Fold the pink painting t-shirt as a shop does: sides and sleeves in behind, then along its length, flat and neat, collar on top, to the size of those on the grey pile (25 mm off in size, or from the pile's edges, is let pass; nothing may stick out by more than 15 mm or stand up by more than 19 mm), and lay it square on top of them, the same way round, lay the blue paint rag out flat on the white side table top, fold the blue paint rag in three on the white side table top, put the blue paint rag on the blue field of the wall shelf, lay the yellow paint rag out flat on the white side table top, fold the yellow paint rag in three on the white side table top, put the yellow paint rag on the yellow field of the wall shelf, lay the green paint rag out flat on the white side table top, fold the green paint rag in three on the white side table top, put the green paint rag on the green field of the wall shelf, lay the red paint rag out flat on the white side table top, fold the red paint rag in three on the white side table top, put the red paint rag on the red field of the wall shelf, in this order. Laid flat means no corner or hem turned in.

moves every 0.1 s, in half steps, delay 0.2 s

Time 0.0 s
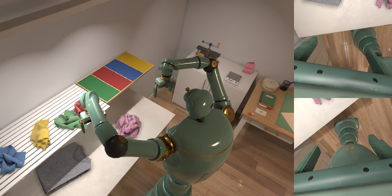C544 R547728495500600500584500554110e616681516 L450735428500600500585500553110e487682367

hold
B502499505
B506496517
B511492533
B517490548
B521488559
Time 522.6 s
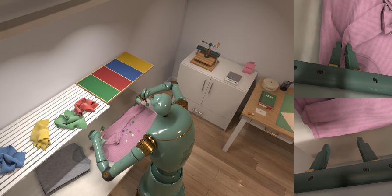C544 R506860597463589526442500419061e591813616 L440873493512593536582512444010e466844412

L502498499500500500495
L502498499500500500495
hold
hold
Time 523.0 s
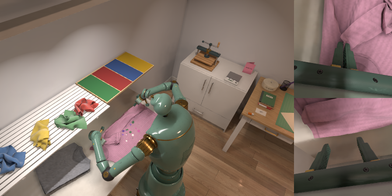C544 R506860597463589526442500419061e591813616 L440873493512593536582512444003e466843412

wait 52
L499492498
L495482496502500499500
L493474493504500500500
L489470490504500500500
L482472486506500499500
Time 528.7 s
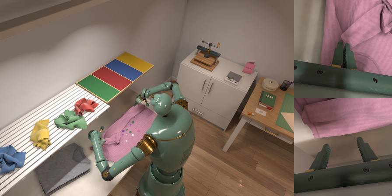C544 R506860597463589526442500419061e591813616 L439870492512592537582512444003e465842411

L476476484508500497500
L473484484508500497500
L469488481508500497500
L469496481508500497500e505504497
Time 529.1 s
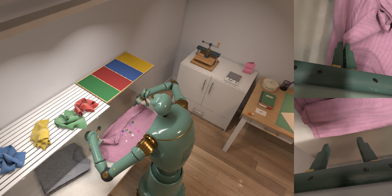C544 R506860597463589526442500419061e591813616 L434865489513590542582514444003e465839409

L471502483506500499500
L479506485506500499500
L485506488
hold
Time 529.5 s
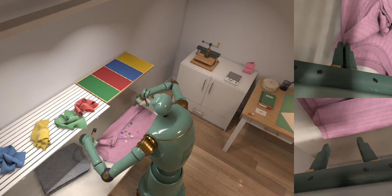C544 R506860597463589526442500419061e591813616 L428865485515587547582515445003e465840408

hold
L500500500
hold
hold
hold
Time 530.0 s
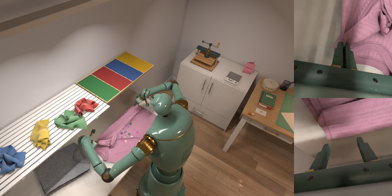C544 R506860597463589526442500419061e591813616 L427866485515587547582516445003e466840408

R500502500500500500503
R498508501500500500494
R496516505
R494522506500500500497
R493524504
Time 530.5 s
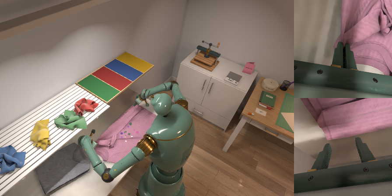C544 R505862597463589526442500419055e591814616 L427866485515587547582516445003e466840408

R495522503500498500496
R496522505
R494522506500500500500
R493522504 L505498504501500502500
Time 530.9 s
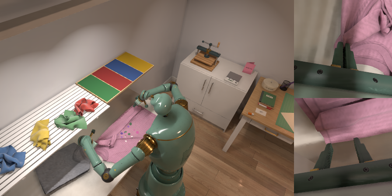C544 R504868598463589526443500418048e590817615 L427866485515587547582516445003e466840408

R493522504 L509498511
R494522506 L512496519504498502500
R497522507500500500503 L515496524505498504500
R504518507 L516496525506498506500
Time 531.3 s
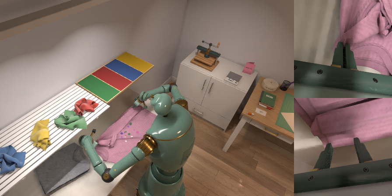C544 R502873600463589526442500418048e589820614 L428865487514586549582517446003e466841409

R511512510500500500497 L517496527506498506500
R517506513 L519494526506498506500
R520502513 L519494526506498506500e506518510
R521500515 L513494520505500504500
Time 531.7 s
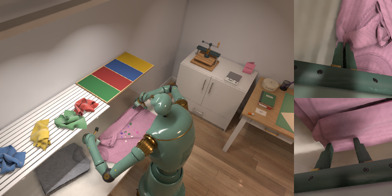C544 R504876602463589526442500418047e592821614 L432865493509585552582523448003e467843410

R521502515 L508496514504500502500
R517500513 L504498507
R512500509 L504498502501500502500
R506500506
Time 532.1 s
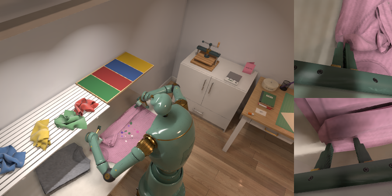C544 R508876605463589526442500418047e596820615 L434864496507584554582526449003e468845411

hold
hold
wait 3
L501492502501498502500
L500482504505498504500
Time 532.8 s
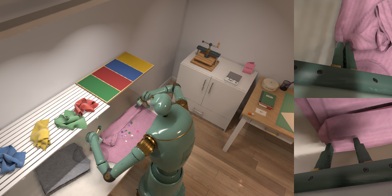C544 R509876606463589526442500418047e597820615 L434864496507584554582527449003e468846411

L500470507509498506500
L501464509511498507500
L503460508512496509500
L504462507512498509500e506506499
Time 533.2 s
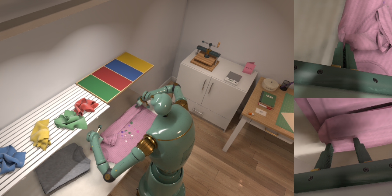C544 R509876606463589526442500418047e597820615 L434859497503581558582532451003e468845411

L503460508514498508500
L504462510513496506500
L504470507509498506500
L504478502508500505500
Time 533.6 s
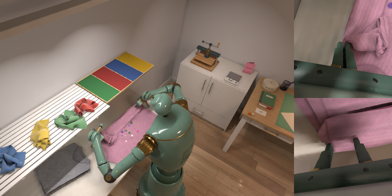C544 R509876606463589526442500418047e597820615 L434850499496574567580542458003e469846410

hold
hold
hold
hold
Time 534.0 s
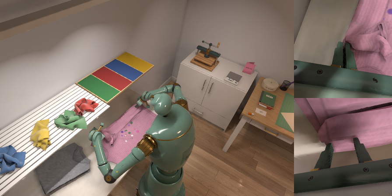C544 R509876606463589526442500418047e597820615 L435847500495572569579545459003e469846409

hold
hold
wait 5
R502484496499502503500
R501468490498506504500
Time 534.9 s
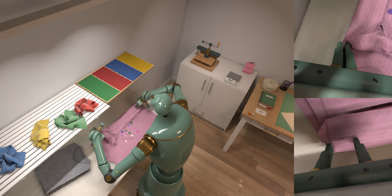C544 R509876606463589526442500418047e597820615 L435847500495572569580545459003e469846409

R496464479490514504500
R490468469484520505500
R485474460481522507500
R485478453479524508500
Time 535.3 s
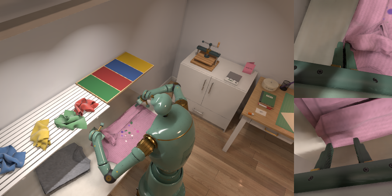C544 R508870603463590524436494423047e597818615 L435847500495572569579545459003e469846409

R484482451478524507500
R483484450476524508500
R483486450476524508500
R484484451479522508500
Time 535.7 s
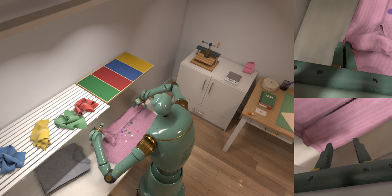C544 R505866593461591517424479438047e592817615 L435847500495572569580545459003e469846409

R482484452479522508500
R482484452476524508500
R484484451476524508500
R485484453479524508500
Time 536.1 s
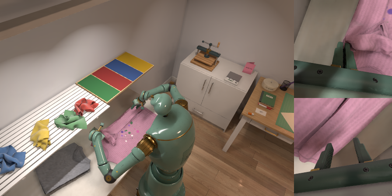C544 R500862581458590508416464460047e585818614 L435847500495572569580545459003e469846409

R484486451479522508500
R483488450478522507500
R482492448478524502500
R481496446476524499500
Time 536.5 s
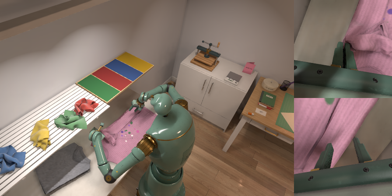C544 R497860571454589502413455479047e581818613 L435847500495572569580545459003e469846409

R480500444476522496500
R478500445476522496500
R477500444476524496500
R478500443476524496500
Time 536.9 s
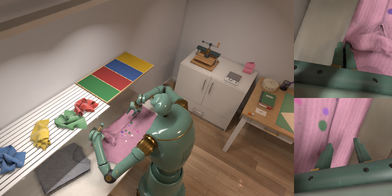C544 R492859558455589493411455506047e570819610 L435847500495572569580545459003e469846409

R480500444476522496500
R478500445476522496500
R477500444476522496500
R478500445477522498500
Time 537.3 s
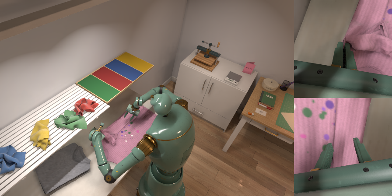C544 R487860547456589486412461527047e563820606 L435847500495572569579545459003e469846409

R477500444475524497500
R477498444476522496500
R478498443476522496500
R478498443477522498500
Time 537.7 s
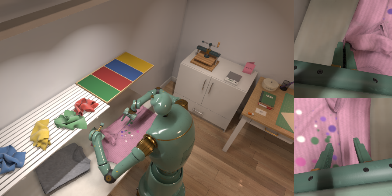C544 R482860535456587478418471549047e555823601 L435847500495572569580545459003e469846409

R478500445477524498500
R479500447477522498500
R485500457480518498500
R491498470487512498500
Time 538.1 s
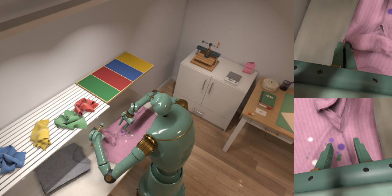C544 R477860523454584471427483567047e548826594 L435847500495572569580545459003e469846409

R495498484493506500500
hold
hold
hold
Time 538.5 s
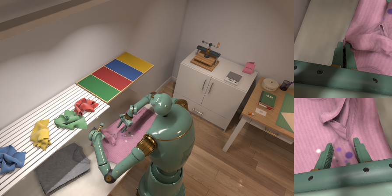C544 R475860517452582467433490573047e546829590 L435847500495572569580545459003e469846409

R501498497498506497500
R500498496494512494503
R500496493492518491500
R499494491490524487496
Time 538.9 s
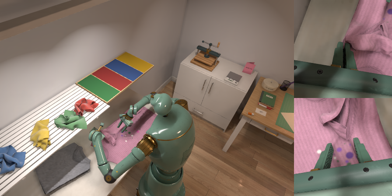C544 R475860517453582468435492575048e545829590 L435847500495572569580545459003e469846409

R498492489487528487500
R499494487487528487497
R499494487487528487500
R500494488487528487500
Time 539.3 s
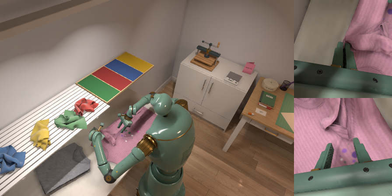C544 R475859515454583469450504586045e543827588 L435847500495572569580545459003e469846409

R500494488487528487500
R498496489487526487500
R499496487487526487500
R500494486486528485500
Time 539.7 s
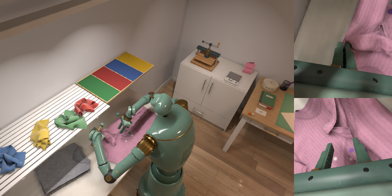C544 R474858512457585470473519594045e539825585 L435847500495572569580545459003e469846409

R500496486487528487500
R498498485487528487500
R497500483488528489500
R497500483488528489500
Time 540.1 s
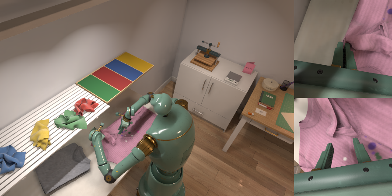C544 R474857509459587471493529595045e537824584 L435847500495572569580545459003e469846409

R496502482488530489500
R496502482490530487500
R495502480490528487500
R495504480489530490500
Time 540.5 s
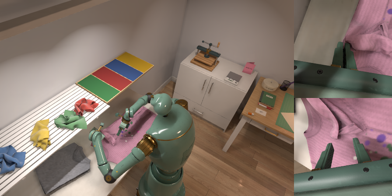C544 R473858505461588472517537591045e535823580 L435847500495572569580545459003e469846409

R495504480489530490500
R495504484489528490500
R496504486490522492500
R498502489494514494500
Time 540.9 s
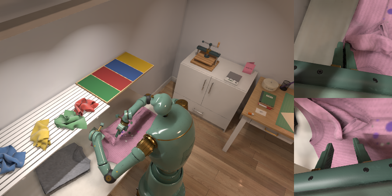C544 R471859501463589473540541582045e532821576 L435847500495572569580545459003e469846409

R500500493498508497500
hold
hold
hold
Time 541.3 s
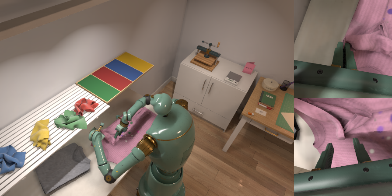C544 R471860499464589474550543576045e530821573 L435847500495572569580545459003e469846409

R497504499
R491508496
R487514494
R483518492498500501500
R483520492
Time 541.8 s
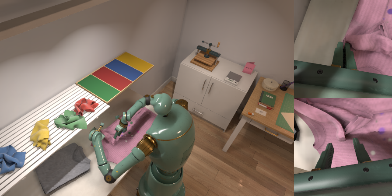C544 R469861499463589474550542576045e530822572 L435847500495572569580545459003e469846409

R484522493
R486524492
R489522493
R491516494
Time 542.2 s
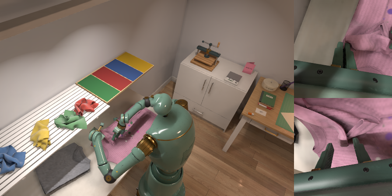C544 R465866497463589473550543575045e529825569 L435847500495572569580545459003e469846409

R497512495500500500490
R500508500
R502504503500500500490
R503502505
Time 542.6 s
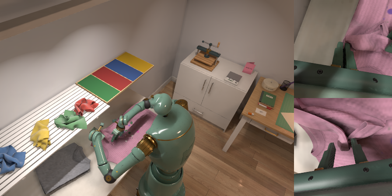C544 R464870496464589473550543575035e529827567 L435847500495572569580545459003e469846409

R503500505498500501491
R506502506
R506502506500500500491
R505502504
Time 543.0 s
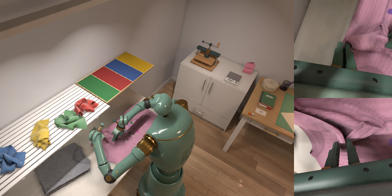C544 R464870497463589473549544575017e530828568 L435847500495572569580545459003e469846409

R505500504500500500495
R506502506
R504502507
hold
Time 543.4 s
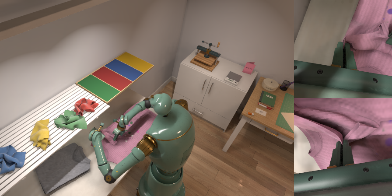C544 R465871498463589473549544575003e531828569 L435847500495572569580545459003e469846409

hold
hold
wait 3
R497492499501496502500 L494502501
R493484500503492505500 L486506504
